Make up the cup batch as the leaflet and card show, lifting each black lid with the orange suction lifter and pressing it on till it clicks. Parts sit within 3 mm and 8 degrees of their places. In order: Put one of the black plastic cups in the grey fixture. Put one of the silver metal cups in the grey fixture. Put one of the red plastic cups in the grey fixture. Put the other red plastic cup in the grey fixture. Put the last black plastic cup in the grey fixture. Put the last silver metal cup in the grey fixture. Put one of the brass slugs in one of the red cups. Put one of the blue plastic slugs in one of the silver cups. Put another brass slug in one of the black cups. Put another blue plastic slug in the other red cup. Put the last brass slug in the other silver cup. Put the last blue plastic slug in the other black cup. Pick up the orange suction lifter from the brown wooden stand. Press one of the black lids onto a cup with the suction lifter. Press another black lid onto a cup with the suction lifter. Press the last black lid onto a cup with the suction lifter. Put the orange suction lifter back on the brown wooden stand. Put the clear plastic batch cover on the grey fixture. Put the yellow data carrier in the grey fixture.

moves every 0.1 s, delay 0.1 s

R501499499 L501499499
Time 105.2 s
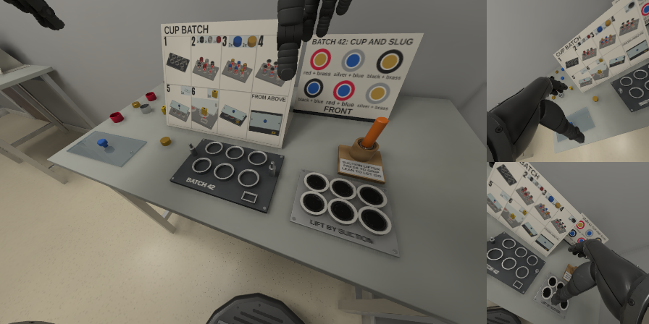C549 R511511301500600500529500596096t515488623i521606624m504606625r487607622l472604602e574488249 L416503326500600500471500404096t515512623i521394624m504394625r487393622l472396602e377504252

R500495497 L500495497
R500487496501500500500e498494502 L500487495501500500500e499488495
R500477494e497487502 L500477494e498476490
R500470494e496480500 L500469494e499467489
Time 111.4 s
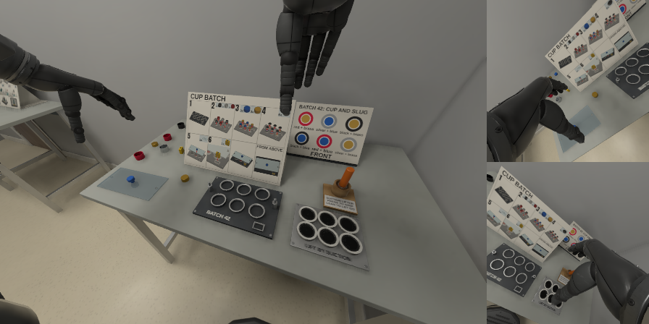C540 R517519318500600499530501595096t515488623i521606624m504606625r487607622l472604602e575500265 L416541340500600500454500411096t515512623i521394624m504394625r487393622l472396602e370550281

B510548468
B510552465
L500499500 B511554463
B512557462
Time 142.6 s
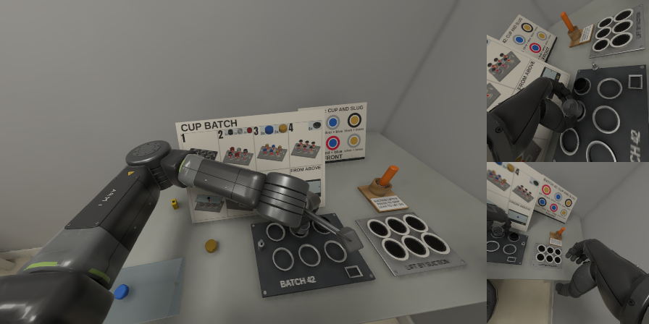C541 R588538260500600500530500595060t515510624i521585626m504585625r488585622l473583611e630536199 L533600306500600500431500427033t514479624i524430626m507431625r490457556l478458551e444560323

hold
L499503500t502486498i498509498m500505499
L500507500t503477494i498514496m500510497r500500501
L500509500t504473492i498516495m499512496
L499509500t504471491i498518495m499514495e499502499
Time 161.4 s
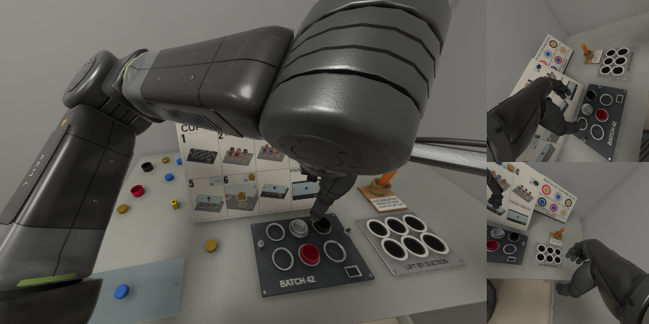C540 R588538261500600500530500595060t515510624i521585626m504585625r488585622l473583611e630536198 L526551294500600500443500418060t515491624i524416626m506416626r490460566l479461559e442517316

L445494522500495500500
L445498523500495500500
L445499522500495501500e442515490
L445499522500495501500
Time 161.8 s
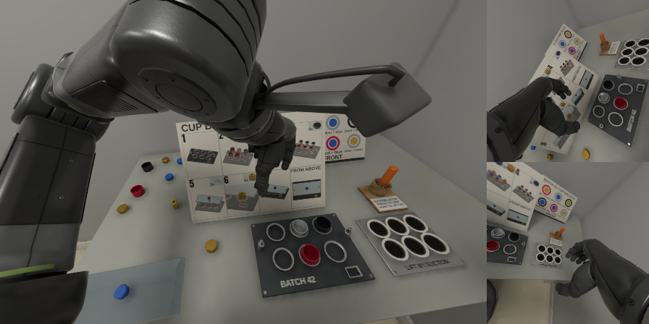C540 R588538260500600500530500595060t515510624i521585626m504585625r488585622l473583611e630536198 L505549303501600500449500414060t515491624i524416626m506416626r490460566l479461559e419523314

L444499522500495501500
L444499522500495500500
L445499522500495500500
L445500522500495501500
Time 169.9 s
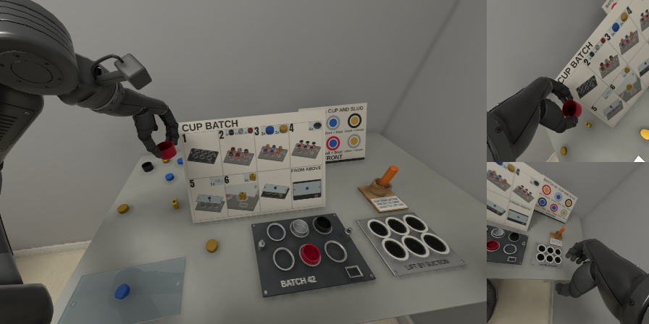C540 R588538260500600500530500595060t515510624i521585626m504585625r488585622l473583611e630536197 L458549326499600500475500403033t515480625i524432625m506431625r490458556l478458551e386540298

L554499480500503499500e536473526
L554499480e538464519
L553500480500502500500e540466518
L553499481499503500500e545466515
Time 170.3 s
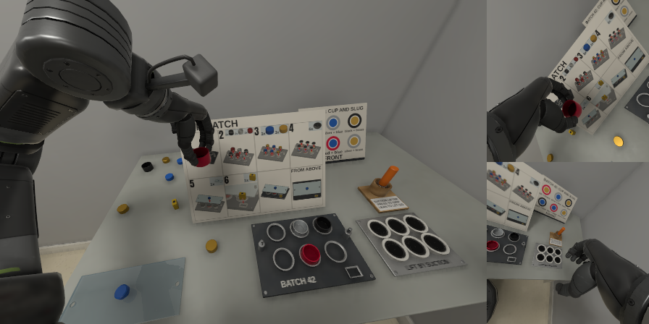C541 R588538260500600500530500595060t515510624i521585626m504585625r488585622l473583611e630536197 L480549318500600501472501404033t515480625i524432625m506431625r490458556l478458551e402527307

L553500481499503499500e547469512
L554501481500503499500e551473511
L552507481500503499500e553482511
L549516482500503499500
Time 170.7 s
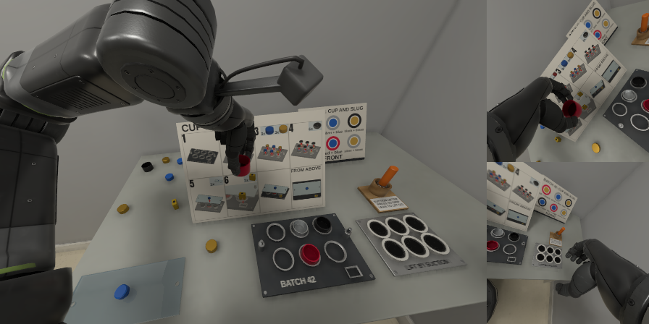C540 R588538260500600500530500595060t515510624i521585626m504585625r488585622l473583611e630536198 L501550310499600500468500405033t515480625i524432625m506431625r490458556l478458551e422516311

L540529485500503499500
L528542489500503500500
L515550494500503500500
L506555497e512523512
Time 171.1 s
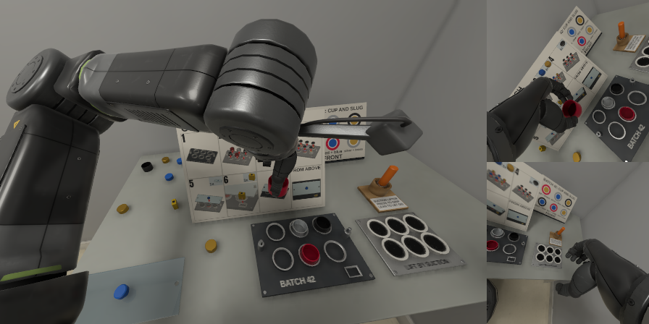C540 R588538260500600500530500595060t515510624i521585626m504585625r488585622l473583611e630536198 L516563305499600500465500406033t515480625i524432625m506431625r490458556l478458551e436520316

L500556499500502499500
L499555500500503499500
L499551500
L499544500500502500500
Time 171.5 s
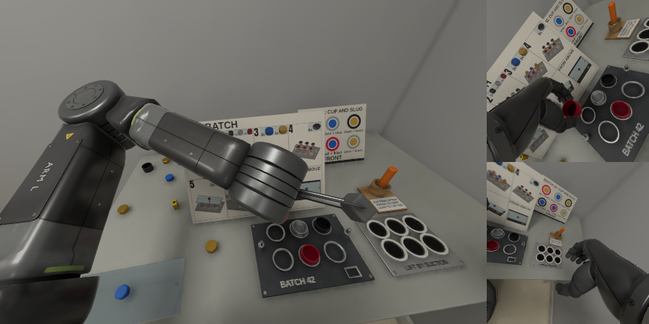C540 R588538261500600500530500595060t515510624i521585626m504585625r488585622l473583611e630536198 L518586305500600500461500408033t515480625i524432625m506431625r490458556l478458551e439532321

L499535499t502487497m500505498r500499500e505518505
L498525499
L499515500
L499507500
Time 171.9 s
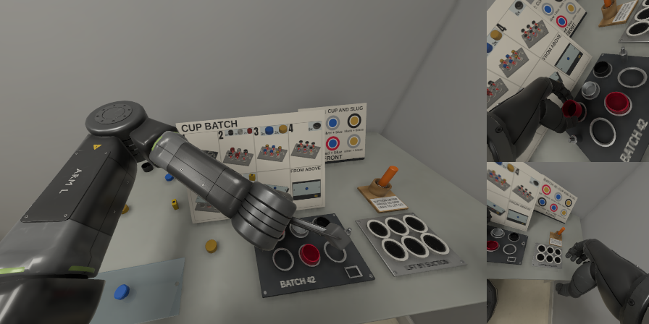C540 R588538260500600500530500595060t515510624i521585626m504585625r488585622l473583611e630536197 L517599304499600500460500408033t515479624i524431625m506431625r490457556l478458551e440538322

hold
hold
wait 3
L497499499
hold
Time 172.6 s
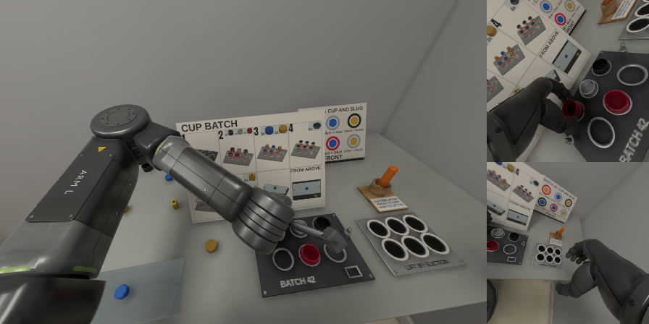C540 R588538260500600500530500595060t515510624i521585626m504585625r488585622l473583611e630536197 L517601305499600500460500408033t515479624i524431625m506431625r490457556l478458551e440538322

hold
hold
L499503501500501500500t500484497i499508499m500507499
L499506501t501475494i499512498m499511497l500501501
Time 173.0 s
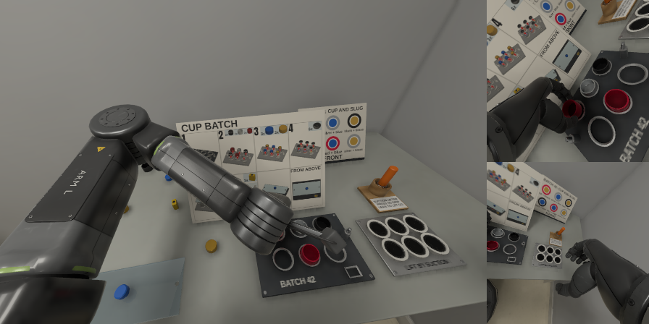C540 R588538260500600500530500595060t515510624i521585626m504585625r488585622l473583611e630536197 L517601305499600500460500408033t515479624i524431625m506431625r490457556l478458551e440539322

L498508501t502471491i498515496m499514495
L498508500t503470491i498516495m499515494
L498508500l501500499
L498508501m500513496
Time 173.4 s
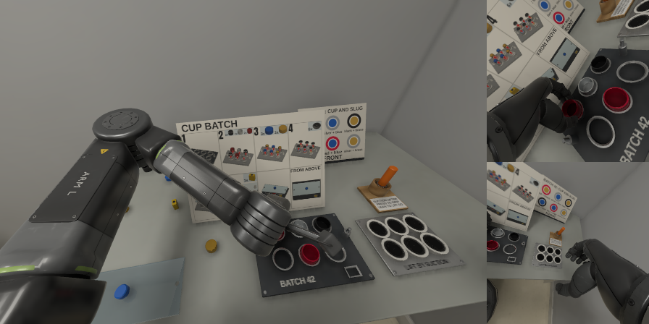C540 R588538261500600500530500595060t515510624i521585626m504585625r488585622l473583611e630536198 L517604305500600500459500409031t515479624i525432626m505432625r490457556l478459551e440541323

L498505501
hold
L498502500
hold
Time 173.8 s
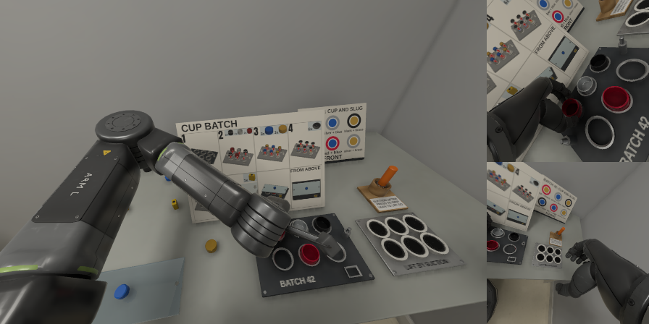C540 R588538261500600500530500595060t515510624i521585626m504585625r488585622l473583611e630536198 L517605305500600500459500409031t516479624i525432626m505433625r490457556l479459551e440541323

hold
L497499500498500493500
L496497500497501487500
L495498500496501485500
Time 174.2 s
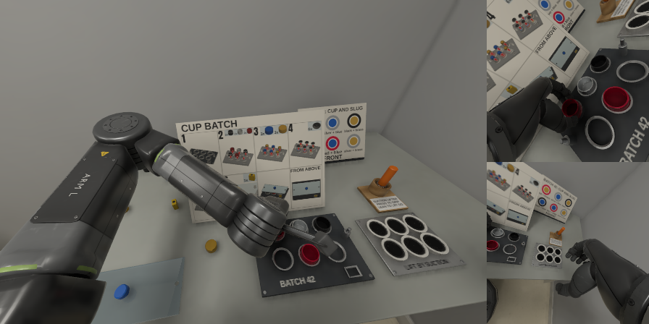C540 R588538260500600500530500595060t515510624i521585626m504585625r488585622l473583611e630536198 L517604305508600498459502409032t515479624i525432626m505433625r490457556l479459551e434544323

L496499500496500488500
L496499500497500489500
L497500500497500490500e478508495
L497501500
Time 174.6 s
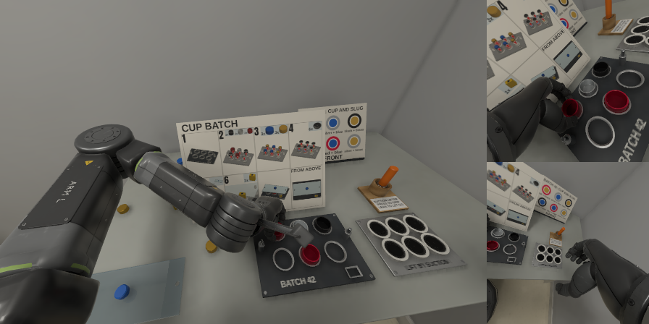C540 R588538260500600500530500595060t515510624i521585626m504585625r488585622l473583611e630536197 L516604305524597494459504409031t515479624i525432626m505432625r490457556l479459551e424548321

L498502500
L499503500
hold
L499503500499500500500
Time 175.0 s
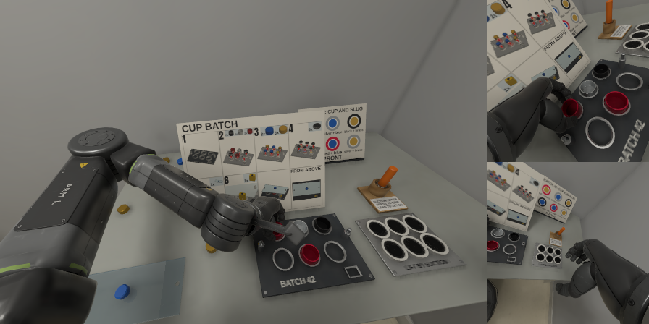C540 R588538261500600500530500595060t515510624i521585626m504585625r488585622l473583611e630536198 L516605305526596493459505409031t515479624i525432626m505433625r490457556l479459551e423549321

hold
hold
L498502499t502476494i498512497m501508498
Lt500492498i499504499m500503499
Lt500501500i500499500m499500500
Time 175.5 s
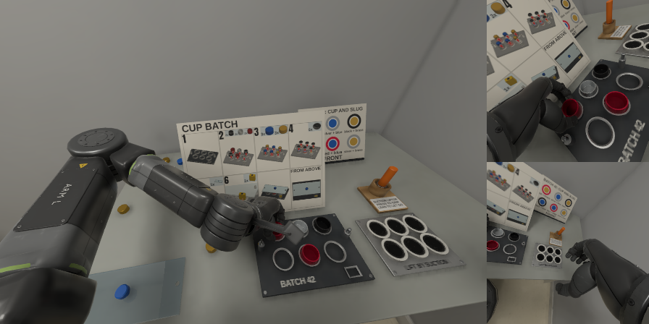C540 R588538261500600500530500595060t515510624i521585626m504585625r488585622l473583611e630536197 L516605305526596493459504409032t514479624i525432626m505432625r490457556l479459551e423549321

L499501500t500501500i500499500m499499500
L499501500t500501500i500498500m500498500
Lt500501500i500498500m500497501
Lt500504500i500493500m500493501r500501501l500501501
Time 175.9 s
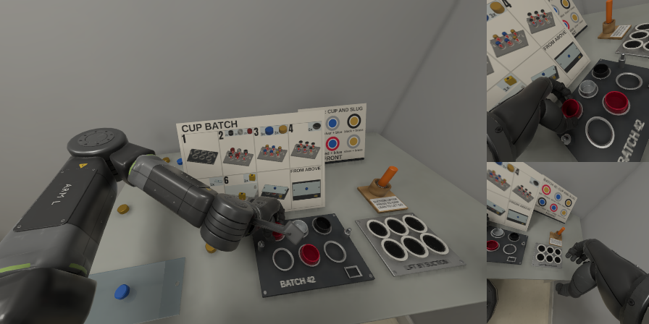C540 R588538261500600500530500595060t515510624i521585626m504585625r488585622l473583611e630536197 L516605305526596493459504409037t514482624i525429626m505432624r490457556l479459551e423549321

Lt501509500i499489500m501485502r500500503l501503503
Lt501509500i499488500m501480501r500501504l500502505
Lt500505500m501490500r500501503
Lm501498500r500503504
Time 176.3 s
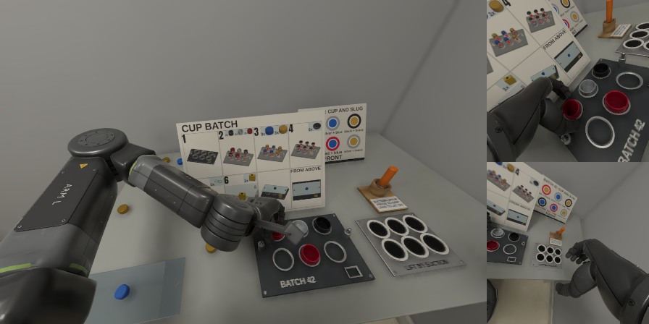C540 R588538261500600500530500595060t515510624i521585626m504585625r488585622l473583611e630536197 L516605305526596492459504409061t515491625i524417626m506414625r490458560l478461555e423549321

Lr500502504l500499503
L499493500r500502503
L499486500r500500502l500500503
L499474499r500500502
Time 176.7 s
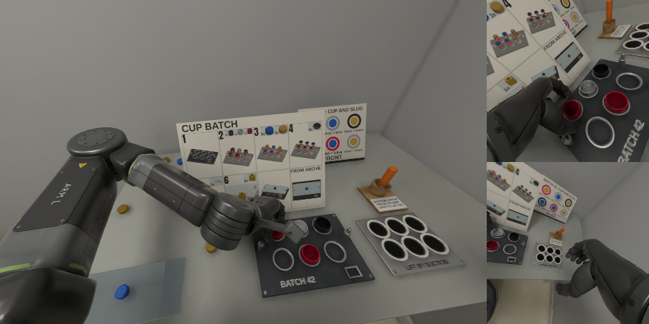C540 R588538261500600500530500595060t515510624i521585626m504585625r488585622l473583611e630536197 L516603305526596492459504409060t515491625i524416626m507415625r490461564l478460558e423548321

L499464499l501500501
L499454500r500499501l501500501e497469494
L499447500e495464492
L497443500e492466490
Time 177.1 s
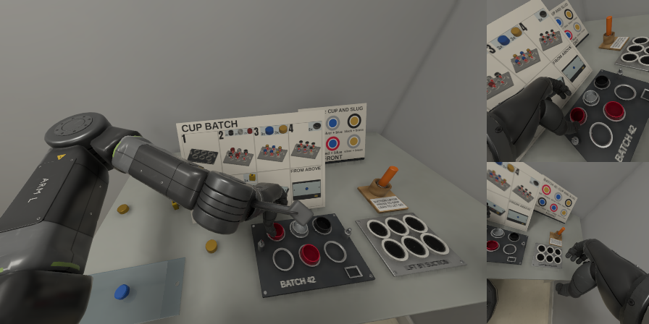C540 R588538260500600500530500595060t515510624i521585626m504585625r488585622l473583611e630536197 L516585305526596493459504409060t515491625i524416626m507416625r490460566l479461560e421536318

Re500499498 L495443500e490469488
Re500500502 L487446503
L478451505500500500500
L465461510500499501500
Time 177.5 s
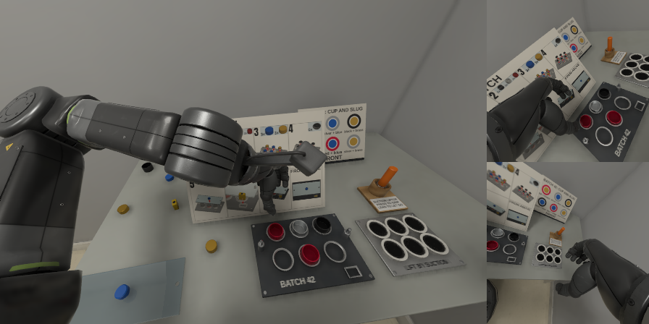C540 R588538260500600500530500595060t515510624i521585626m504585625r488585622l473583611e630536198 L512564306526596493459504409060t515491625i524416626m507416625r490460566l479461560e414526313

L455472513501498503500
L449483515501497504500
L447491515501497505500
L446495516501497505500e456516471
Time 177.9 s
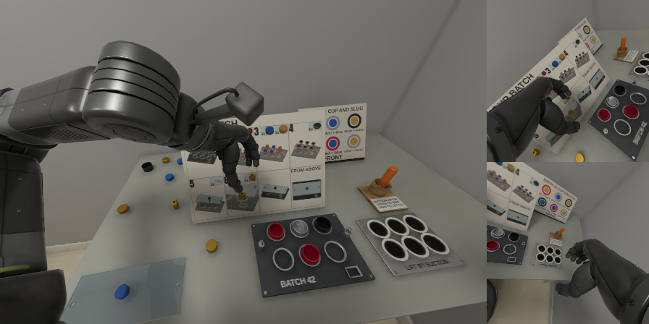C540 R588538260500600500530500595060t515510624i521585626m504585625r488585622l473583611e630536198 L493556312521598495463503407060t515491625i524416626m507416625r490460566l479461560e397529304

L446497516501498505500e459518469
L446496516500497504500e462520468
L447496516500497504500e468518468
L447497516501497505500
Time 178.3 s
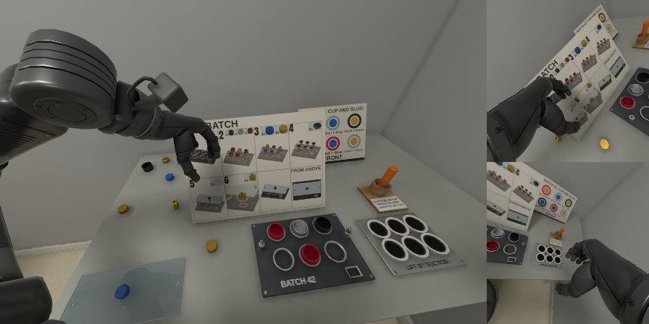C540 R588538260500600500530500595060t515510624i521585626m504585625r488585622l473583611e631536198 L471554319516599496466502406060t515491625i524416626m507416625r490460566l479461560e381537291

L446496516501497505500
L446496515501497505500
L447496516501497504500
L448497516501497504500
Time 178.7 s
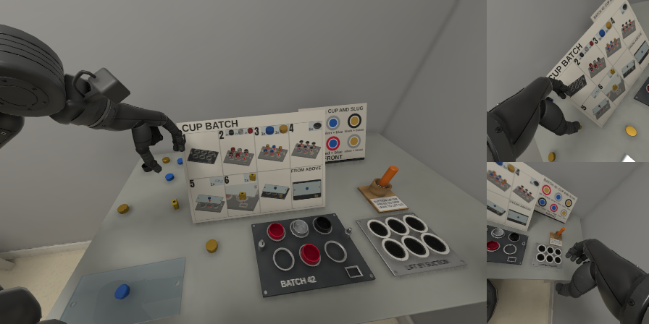C540 R588538260500600500530500595060t515510624i521585626m504585625r488585622l473583611e631536198 L449553326510599498469501405060t515491625i524416626m507416625r490460566l479461560e372544279

L447497516501497505500
L447497516501497505500
L447497516501497505500
L449500519501497504500
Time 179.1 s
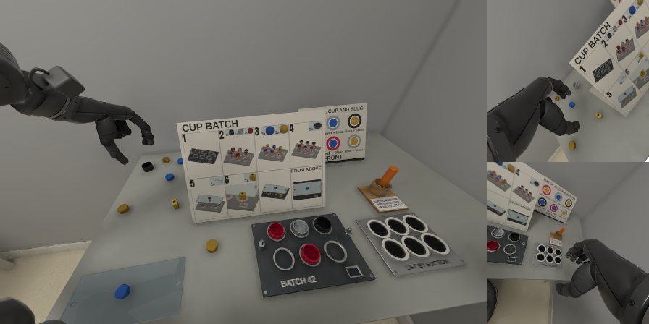C540 R588538260500600500530500595060t515510624i521585626m504585625r488585622l473583611e631536198 L427552332504600500473501404060t515491625i524416626m507416625r490460566l479461560e368550270

L451505523501498504500
L456514527
L461521531500499502500
L469528534
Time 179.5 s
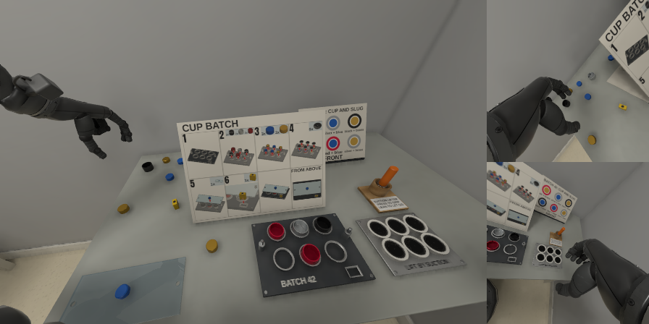C540 R588538260500600500530500595060t515510624i521585626m504585625r488585622l473583611e631536198 L409557343501600500475500403060t515491625i524416626m507416625r490460566l479461560e366552266

L476533537
L482538538
L486539538
L488539538
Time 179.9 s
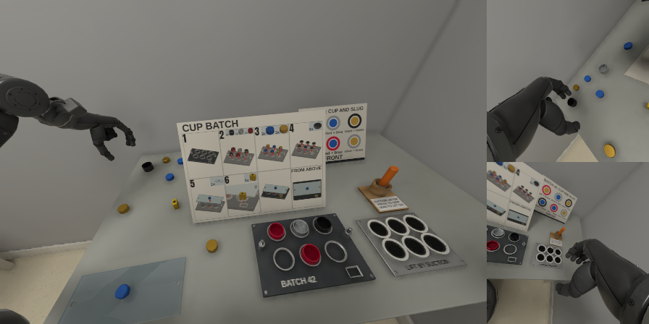C540 R588538260500600500530500595060t515510624i521585626m504585625r488585622l473583611e631536198 L400572358501600499475499403060t515491625i524416626m507416625r490460566l479461560e367552268

L488539537
L488539537
L488538537
L491534532
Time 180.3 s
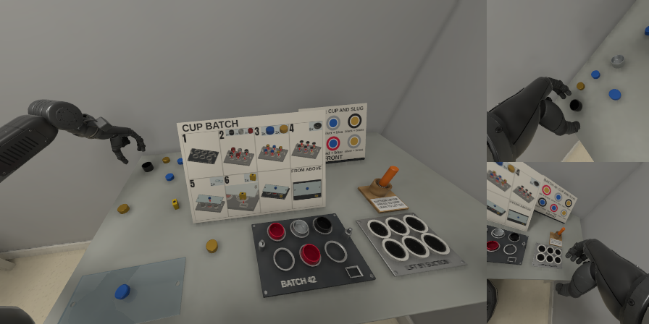C540 R588538260500600500530500595060t515510624i521585626m504585625r488585622l473583611e631536198 L394588373500600499475499403060t515491625i524416626m507416625r490460566l479461560e370552275

L493530527e508499518
L496523519e506497513
L498516511
L500510505
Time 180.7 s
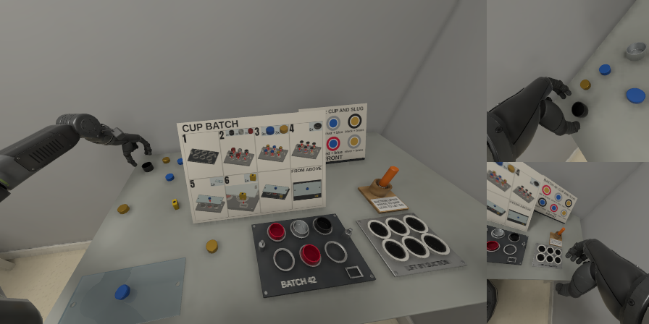C540 R588538260500600500530500595060t515510624i521585626m504585625r488585622l473583611e631536198 L392598381500600500475500403060t515491625i524416626m507416625r490460566l479461560e373551281

L500505501
hold
hold
hold
hold
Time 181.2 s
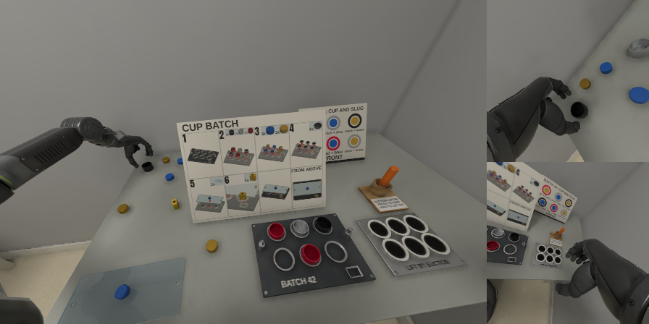C540 R588538260500600500530500595060t515510624i521585626m504585625r488585622l473583611e631536198 L392600382500600500476500403060t515491625i524416626m507416625r490460566l479461560e373551282

hold
L502499499
L503499499
hold
L501498500
hold
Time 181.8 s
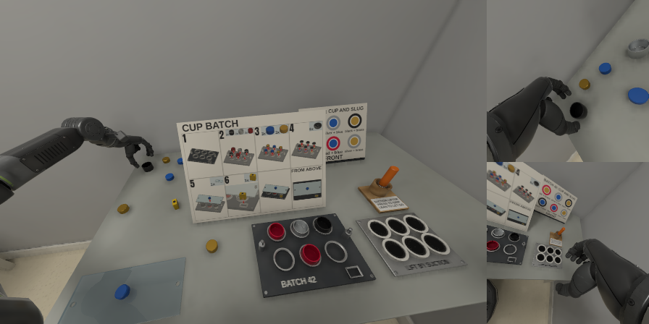C540 R588538260500600500530500595060t515510624i521585626m504585625r488585622l473583611e631536198 L392600382500600500476500403060t515491625i524416626m507416625r490460566l479461560e373551282

hold
L501505499t500496500i499504500m500505500
L502511499
L501515499t500496500i500504500m500505500
L501514500t500496500i500505500m500505500
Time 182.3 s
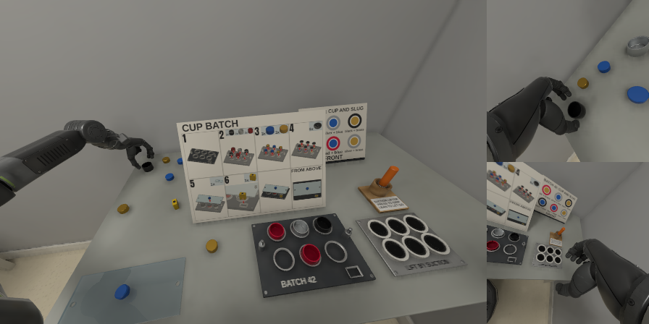C540 R588538260500600500530500595060t515510624i521585626m504585625r488585622l473583611e631536198 L393604381501600500476500403052t515487625i524420626m507420625r490460566l479461560e373552282

L500511500t500496500i500505500m500505500
L501506500t500496500i500505500m500505500
L501502500t500496500i500506500m500505500
L501500499t500496500i500506500m500505500
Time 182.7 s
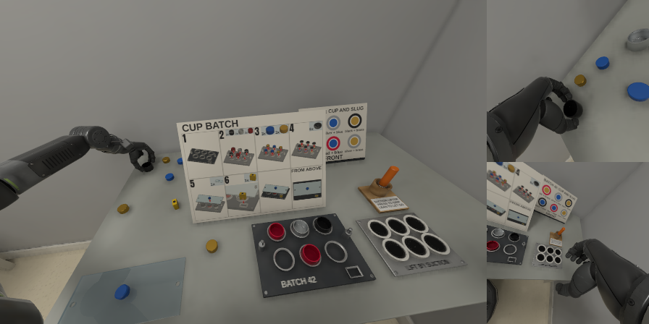C540 R588538260500600500530500595060t515510624i521585626m504585625r488585622l473583611e631536198 L393607382501600500476500403041t515483625i524426626m506427625r490460566l479461560e373553282

Lt500496500i500506500m500505500
Lt500495500i500507500m500505500
L500499500t500499500i500502500m500501500
Lt501494499i500503499m500502499l500500499
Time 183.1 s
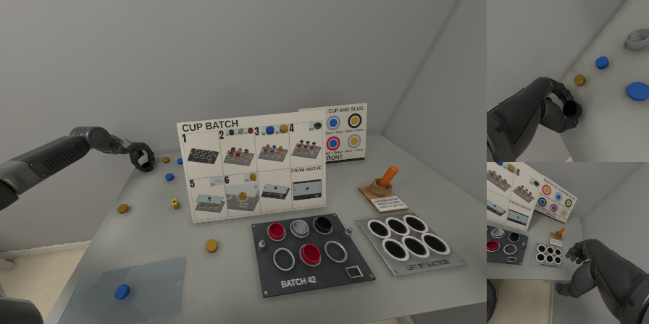C540 R588538260500600500530500595060t515510624i521585626m504585625r488585622l473583611e631536198 L393607381501600500476500403035t515481625i524431626m507431626r490460566l479461560e373553282

Lt501489498i499504498m500504498r500500497l500500497
Lt501486497i499506498m500505498
Lr500500497l501500497
Li499508499m499506499r500500497l501499498
Lm499507498l501499498
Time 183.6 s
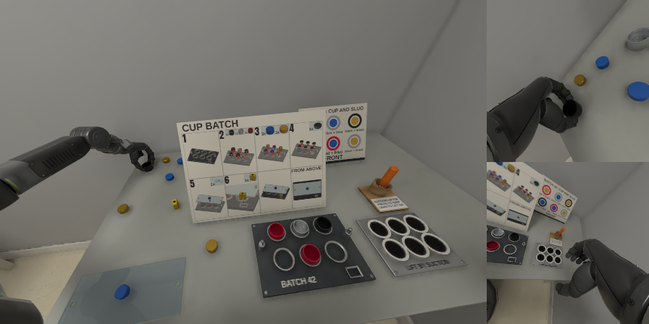C540 R588538260500600500530500595060t515510624i521585626m504585625r488585622l473583611e631536198 L393607381501600500476500403033t515479624i524431625m507431625r490460562l479461556e373553282

Lr500500497l500500498
hold
L501495499m500506498r499500497l500500498
L501488499500501501500
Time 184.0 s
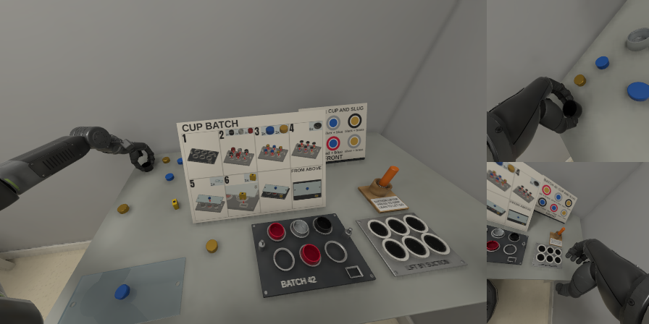C540 R588538260500600500530500595060t515510624i521585626m504585625r488585622l473583611e631536198 L393607381501600500476500403033t515480624i524432626m506432625r491460559l479460554e373553282

L502478497501504501500
L504467494500508500500r500499499l500499498
L510463485500512500500
L518465473500515500500
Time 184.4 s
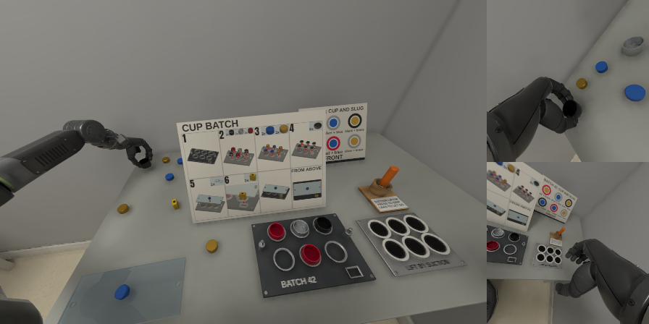C540 R588538260500600500530500595060t515510624i521585626m504585625r488585622l473583611e631536198 L394598380500600500468500405033t515480624i524432626m506431625r490459557l478459552e372551280

L525473461500517500500i499507498r500499499l500499499
L529484455500518500500
L531493452499518500500
L532498451499518500500r500498499
